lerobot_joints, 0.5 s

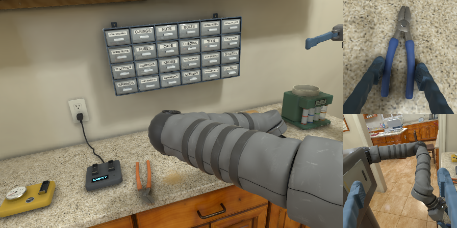R joints 43 40 15 115 -82 115 -55, 344 -228 433, -12 98 -14, 99 12 -3, 124. L joints 86 16 -105 114 -160 84 61, 511 -66 20, 53 -23 -82, -40 -92 0, 53. Camera 12 525 533, 80 -45 -39, -52 -85 -8
{"right_j1.pos": 43.4, "right_j2.pos": 40.2, "right_j3.pos": 15.1, "right_j4.pos": 115.4, "right_j5.pos": -81.8, "right_j6.pos": 115.4, "right_j7.pos": -54.8, "right_grip.pos": 100, "left_j1.pos": 86.1, "left_j2.pos": 16.3, "left_j3.pos": -104.7, "left_j4.pos": 113.5, "left_j5.pos": -160.3, "left_j6.pos": 84.3, "left_j7.pos": 61.0, "left_grip.pos": 43}

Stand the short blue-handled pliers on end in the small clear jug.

{"right_j1.pos": 43.4, "right_j2.pos": 40.2, "right_j3.pos": 15.1, "right_j4.pos": 115.4, "right_j5.pos": -81.7, "right_j6.pos": 115.4, "right_j7.pos": -54.8, "right_grip.pos": 100, "left_j1.pos": 91.2, "left_j2.pos": 14.5, "left_j3.pos": -106.7, "left_j4.pos": 110.7, "left_j5.pos": -152.5, "left_j6.pos": 84.3, "left_j7.pos": 49.1, "left_grip.pos": 35}
